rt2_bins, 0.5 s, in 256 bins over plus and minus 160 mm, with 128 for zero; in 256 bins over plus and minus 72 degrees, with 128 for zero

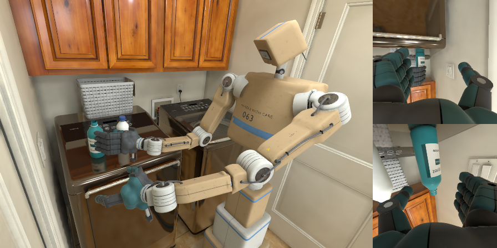R 658 -493 154, 61 -79 -1, 79 61 10, 119, tips 0 -74 181, 43 71 183, 14 71 183, -14 71 183, -43 71 183. L 712 -165 87, 28 -86 -42, 95 30 2, 127, tips 0 78 181, 43 -75 184, 14 -75 184, -14 -75 184, -43 -75 184. Camera 864 440 648, -56 -72 -41, -81 58 7

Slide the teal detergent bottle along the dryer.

0 137 116 119 135 146 104 60 128 128 128 128 128 128 128 128 128 128 128 128 128 128 128 129 128 128 128 128 128 46 128 128 128 128 128 128 128 128 128 128 128 128 128 128 128
